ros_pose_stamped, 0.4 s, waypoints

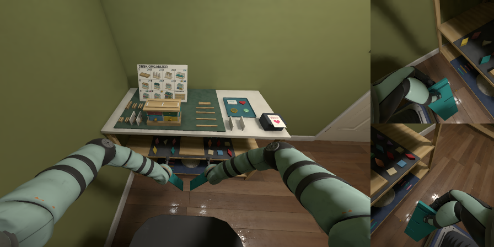R 409 -117 690, 29 50 -81, 1 -85 -52, 1, tips 14 32 104, 19 45 105, 3 46 105. L 407 124 691, 34 -47 -82, 2 -87 50, 1, tips 14 -32 104, 18 -45 105, 5 -45 104. Base. Camera 102 3 1459, 70 3 -71, 4 -100 0
right_pose: {position: {x: 0.4090, y: -0.1166, z: 0.6905}, orientation: {x: -0.952, y: 0.033, z: -0.143, w: 0.270}}
right_gripper: {position: 0.0010}
right_thumb: {thumb_x: 0.0136, thumb_y: 0.0321, thumb_z: 0.1045}
right_index: {index_x: 0.0188, index_y: 0.0454, index_z: 0.1054}
right_middle: {middle_x: 0.0032, middle_y: 0.0460, middle_z: 0.1053}
left_pose: {position: {x: 0.4072, y: 0.1241, z: 0.6915}, orientation: {x: 0.952, y: 0.054, z: 0.165, w: 0.254}}
left_gripper: {position: 0.0010}
left_thumb: {thumb_x: 0.0139, thumb_y: -0.0315, thumb_z: 0.1041}
left_index: {index_x: 0.0181, index_y: -0.0449, index_z: 0.1051}
left_middle: {middle_x: 0.0045, middle_y: -0.0454, middle_z: 0.1045}
base: {forward: 0.0000, left: 0.0000, turn_left: 0.000}

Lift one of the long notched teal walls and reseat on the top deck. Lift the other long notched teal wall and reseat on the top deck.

right_pose: {position: {x: 0.4080, y: -0.1163, z: 0.5878}, orientation: {x: -0.952, y: 0.035, z: -0.139, w: 0.270}}
right_gripper: {position: 0.0000}
right_thumb: {thumb_x: 0.0150, thumb_y: 0.0464, thumb_z: 0.0991}
right_index: {index_x: 0.0175, index_y: 0.0372, index_z: 0.1022}
right_middle: {middle_x: 0.0034, middle_y: 0.0405, middle_z: 0.1028}
left_pose: {position: {x: 0.4060, y: 0.1240, z: 0.5882}, orientation: {x: 0.952, y: 0.055, z: 0.161, w: 0.254}}
left_gripper: {position: 0.0000}
left_thumb: {thumb_x: 0.0163, thumb_y: -0.0456, thumb_z: 0.0989}
left_index: {index_x: 0.0166, index_y: -0.0361, index_z: 0.1012}
left_middle: {middle_x: 0.0044, middle_y: -0.0404, middle_z: 0.1021}
base: {forward: -0.0001, left: 0.0000, turn_left: 0.000}
